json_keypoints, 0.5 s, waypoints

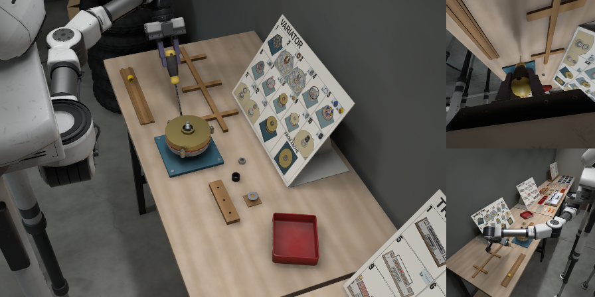R 596 446 990, -1 -55 -84, 100 -1 0, 31. Base. Camera 248 -831 1982, 26 64 -72, 93 -36 3
{"arm": {"points": [597.0, 511.3, 1090.2, 570.8, 446.0, 989.7, 621.7, 445.7, 989.6]}, "base": [0.0, 0.0, 0.000]}

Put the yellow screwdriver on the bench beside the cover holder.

{"arm": {"points": [595.0, 535.5, 1046.1, 584.6, 494.4, 933.3, 605.0, 494.3, 933.3]}}
